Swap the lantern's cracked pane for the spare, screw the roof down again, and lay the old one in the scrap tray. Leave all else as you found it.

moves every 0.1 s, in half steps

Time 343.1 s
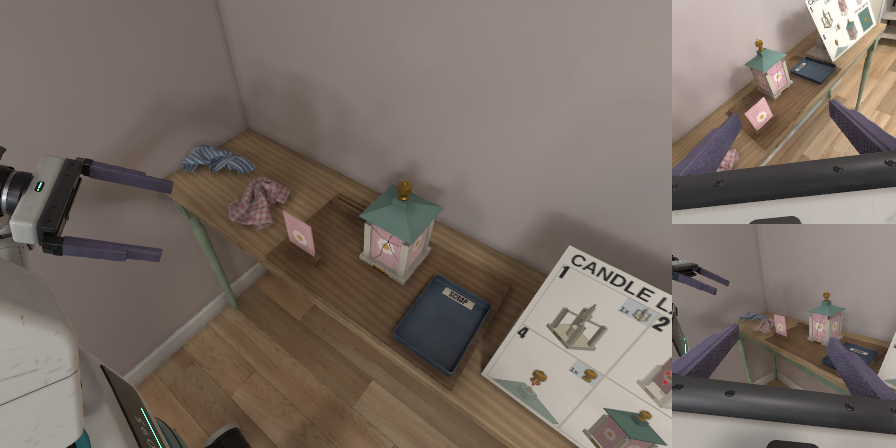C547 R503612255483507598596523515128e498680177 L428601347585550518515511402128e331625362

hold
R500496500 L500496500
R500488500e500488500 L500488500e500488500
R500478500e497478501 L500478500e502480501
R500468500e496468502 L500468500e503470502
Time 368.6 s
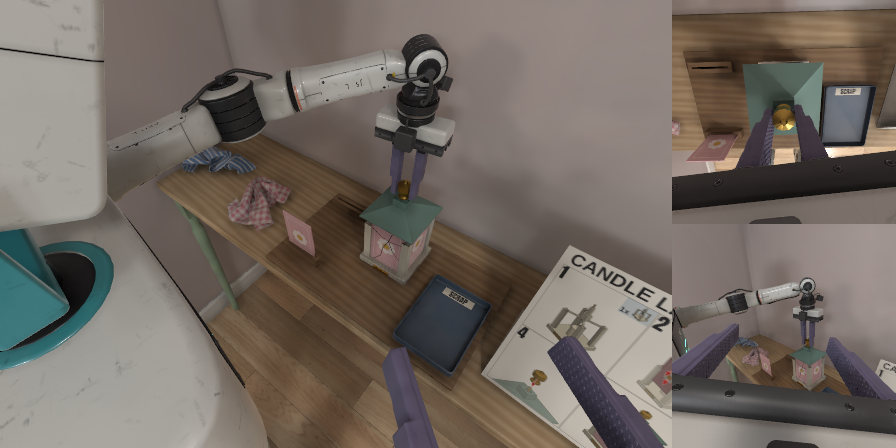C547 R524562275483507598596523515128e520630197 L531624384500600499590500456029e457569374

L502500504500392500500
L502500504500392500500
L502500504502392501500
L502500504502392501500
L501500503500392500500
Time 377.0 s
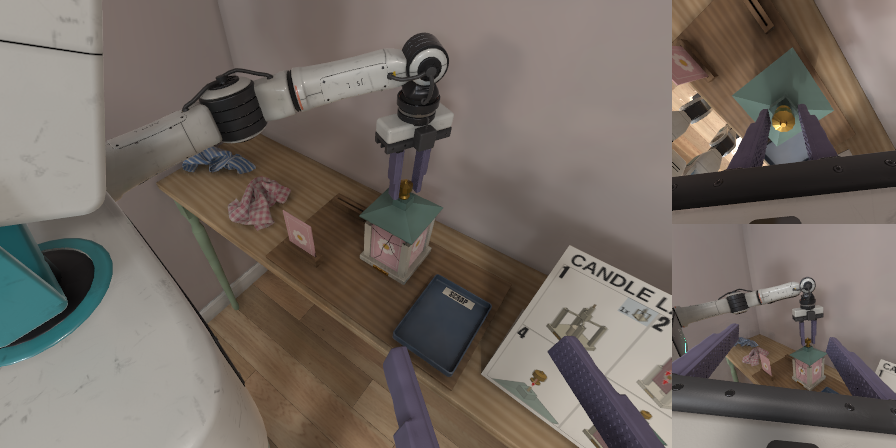C547 R525562276483507598596523515128e520630197 L531624384500600500595500530041e458568374

L500500500501602498500
L500500500501602498500
L500500500500602500500
L501500498500602500500
L501500498500602500500
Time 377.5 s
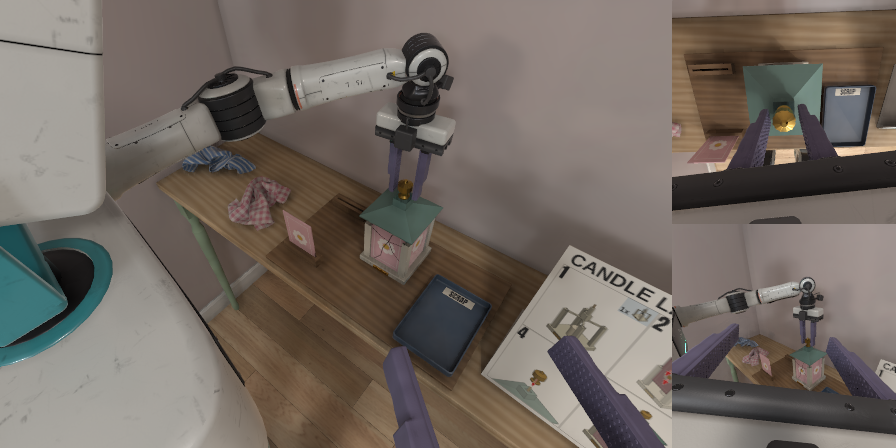C547 R525562276483507598596523515128e520630197 L531624384500600500579499438041e457568374

L499500502500602500500
L500500500500602500500
L500500500500602500500
L500500500500602500500
L500500500500602500500
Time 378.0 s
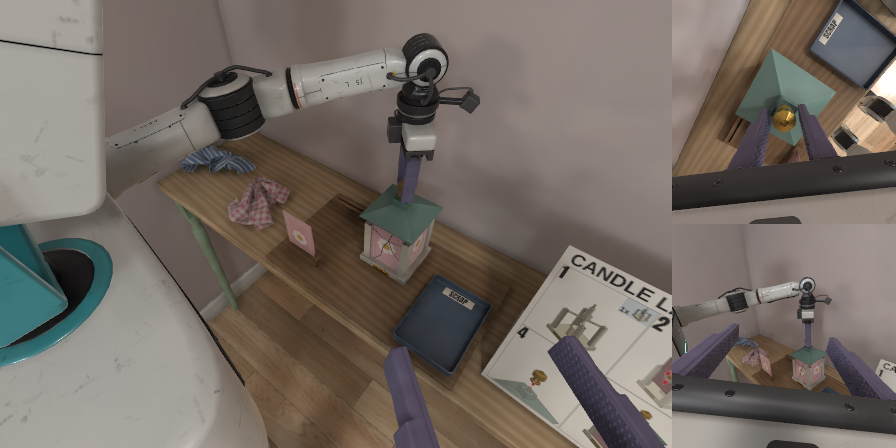C547 R525562276483507598596523515128e520630197 L531624384500600500493500400041e457567374

L500500500500602500500
L500500500500602500500
L500500500500602500500
L500500500500602500500
L500500500500602500500
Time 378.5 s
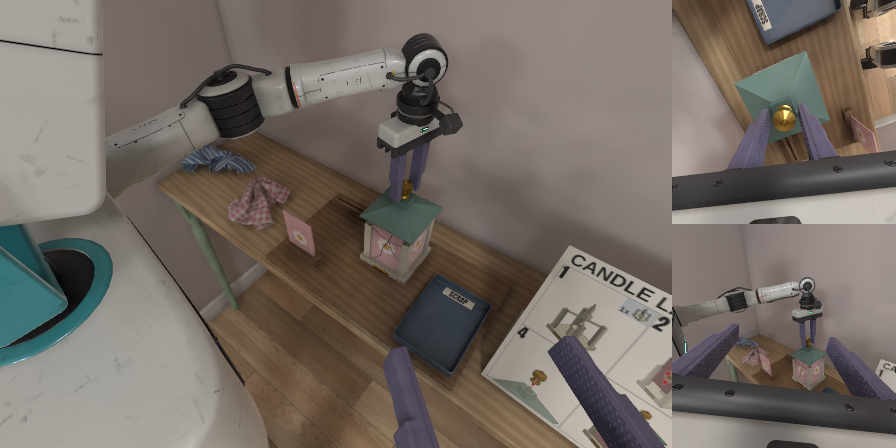C547 R525562276483507598596523515128e520630197 L531624384500600500414500449041e457567375

L500500500500602500500
L500500500500602500500
L500500500500602500500
L500500500500602500500
L500500500500602500500
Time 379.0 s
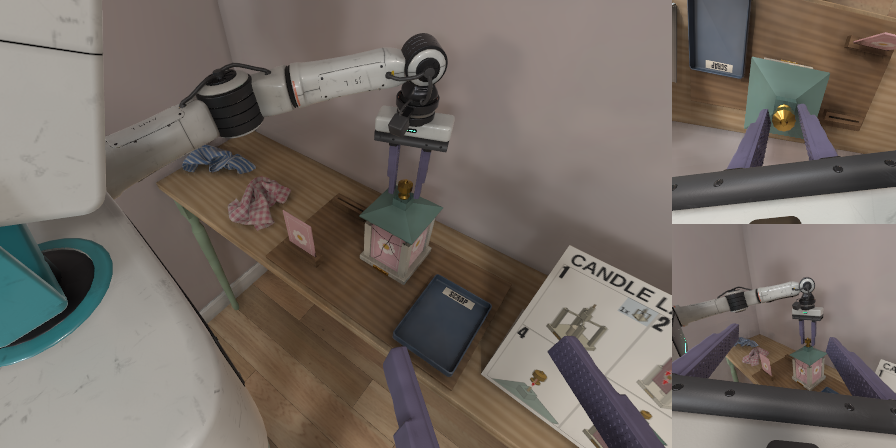C547 R525562276483507598596523515128e520630197 L531624384500600500406500534041e457566375

L500500500500596500482
L500500500500564500500
L500500500502528501500
hold
hold
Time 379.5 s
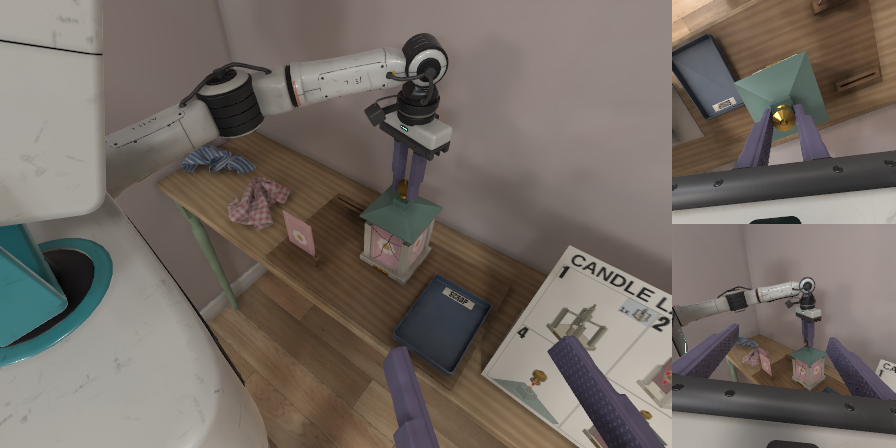C547 R525562276483507598596523515128e520630197 L531624384500600501441499580029e457566375

hold
hold
L500500500500500500494
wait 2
L500500500500458500500
L500500500500414500500
L500500500500398500500
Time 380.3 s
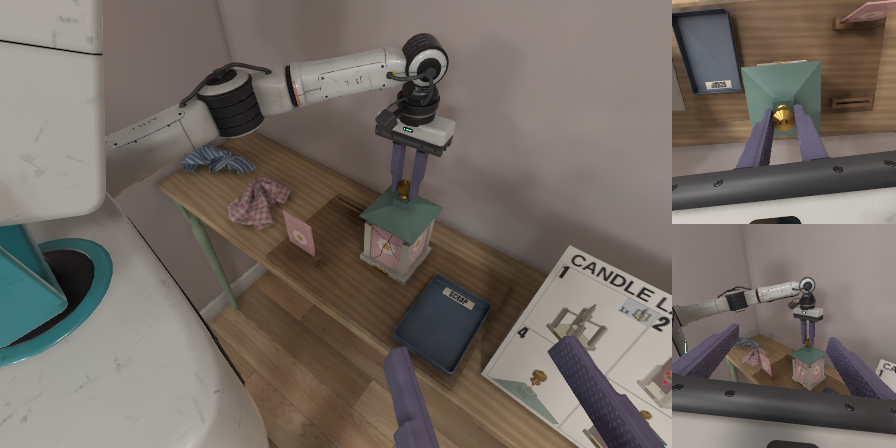C547 R525562276483507598596523515128e520630197 L531624384500600501413499550029e457566374

L500500500500398500500e504510498
L502500501500398500500
L502500501500398500500
L502500501500398500500
L502500501500398500500
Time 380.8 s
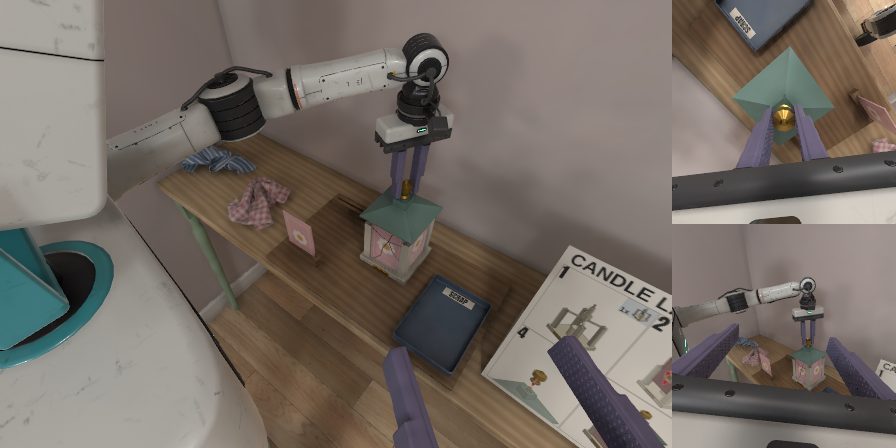C547 R524562276483507598596523515128e520630197 L531624384499600500410499457029e458568374

L502500501500398500500
L502500501500396500500
L502500501501396498500
L502500501501398498500
L502500501500398500500
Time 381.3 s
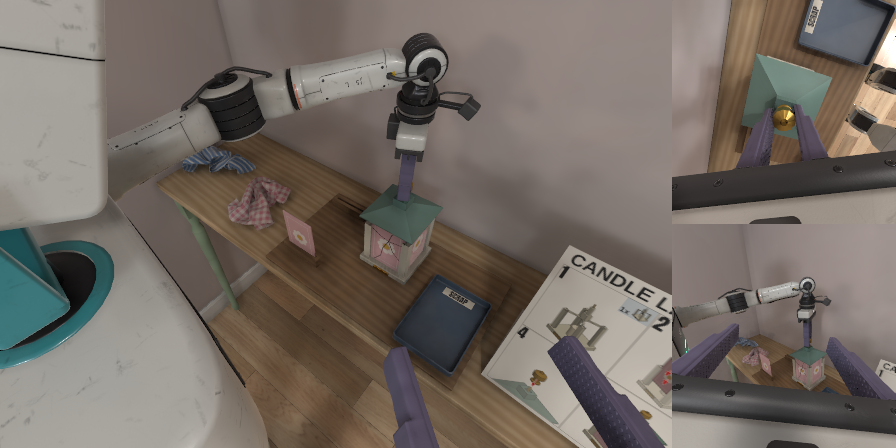C547 R525562276483507598596523515128e520630197 L531624384500600500476499403029e457568374

L502500501500398500500
L502500501501398498500
L502500501500398500500
L502500501500398500500
L502500501500398500500
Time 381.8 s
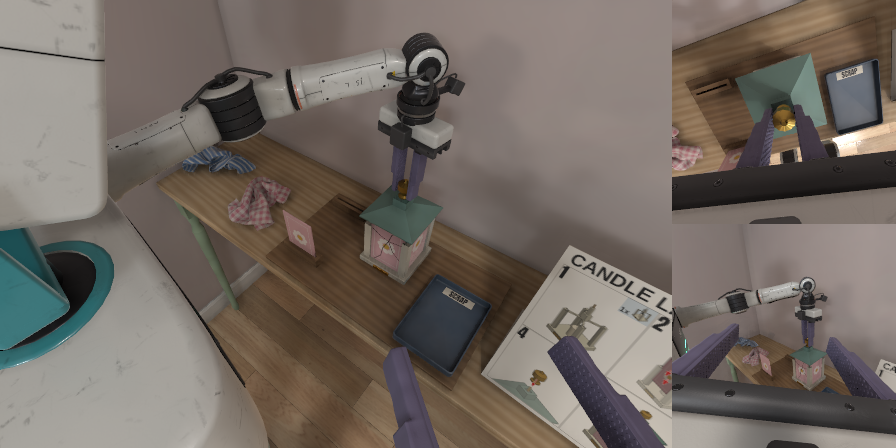C547 R525562276483507598596523515128e520630197 L531624384500600499573499432029e457568374

L502500501500398500500
L502500501502398501500
L501500503502396501500
L501500503500396500500
L501500503500398500500
